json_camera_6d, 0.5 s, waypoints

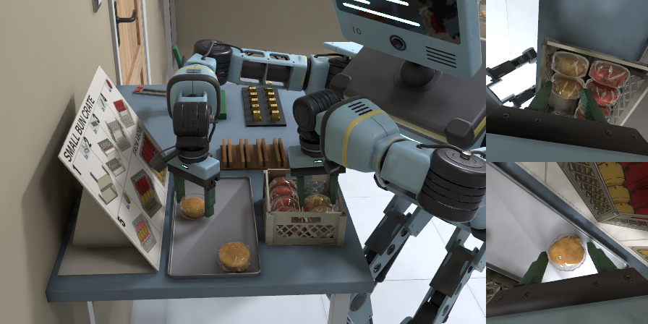R -106 92 1274, -1 86 51, -78 -32 53, 75. L 157 78 1227, 7 86 51, -100 7 3, 55. Base. Camera 756, 1 -86 -51
{"right": {"position": [-0.106, 0.092, 1.274], "rotation": [-0.624, 0.392, -0.676, -0.781, -0.323, 0.534], "gripper": 0.075}, "left": {"position": [0.157, 0.078, 1.227], "rotation": [0.008, 0.511, -0.860, -0.997, 0.067, 0.031], "gripper": 0.055}, "base": [0.000, 0.000, 0.000]}

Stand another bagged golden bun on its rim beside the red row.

{"right": {"position": [-0.106, 0.092, 1.274], "rotation": [-0.624, 0.392, -0.676, -0.782, -0.323, 0.534], "gripper": 0.075}, "left": {"position": [0.158, 0.081, 1.227], "rotation": [0.008, 0.511, -0.860, -0.997, 0.067, 0.030], "gripper": 0.052}, "base": [0.000, 0.000, 0.000]}
